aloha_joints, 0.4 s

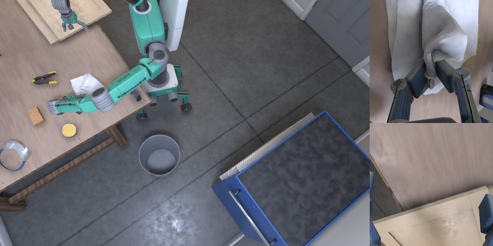R joints 101 28 93 104 -79 -96 -4, 463 -115 974, 0 0 -100, 98 -17 0, 114. L joints 99 33 50 65 -26 -86 -38, 516 276 815, -53 -47 -71, -54 -46 71, 3. Torso joints 237. Base. Camera 124 1041 2225, -13 -30 -95, -97 25 5
[1.727, 0.580, 0.865, 1.136, -0.460, -1.509, -0.657, 0.03, 1.760, 0.489, 1.628, 1.807, -1.375, -1.676, -0.064, 0.98, 0.237, 0.000, 0.000, 0.000]

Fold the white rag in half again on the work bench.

[1.721, 0.568, 0.865, 1.110, -0.457, -1.523, -0.662, 0.18, 1.759, 0.489, 1.628, 1.806, -1.376, -1.675, -0.064, 0.98, 0.237, 0.000, 0.000, 0.000]
